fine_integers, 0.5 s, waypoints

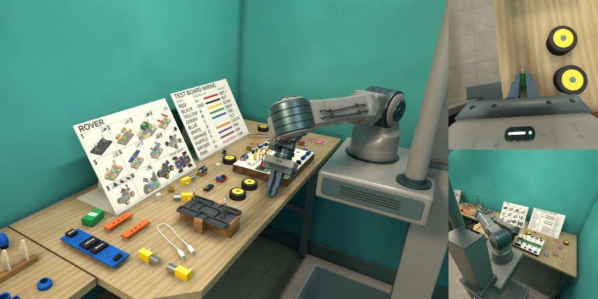R 335 158 16, 4 53 -85, 100 -8 -1, 11. Base. Camera -73 1168 609, 47 -80 -38, -85 -52 2
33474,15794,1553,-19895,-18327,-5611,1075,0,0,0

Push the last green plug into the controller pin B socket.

34024,15660,3353,-20654,-18683,-4847,49,-6,6,-5
